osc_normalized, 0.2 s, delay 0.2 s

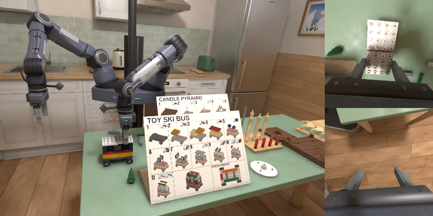R 490 -338 926, 0 0 -100, 97 26 0, 78. L 546 40 872, 0 0 -100, -97 -25 0, 63. Base. Camera 1308 158 1298, -94 5 -34, 3 100 6

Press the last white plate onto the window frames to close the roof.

[0.000, 0.000, 0.000, 0.000, 0.000, 0.000, -0.41, 0.000, -0.003, -0.012, 0.000, 0.000, 0.000, 0.04, 0.000, 0.000, 0.000]
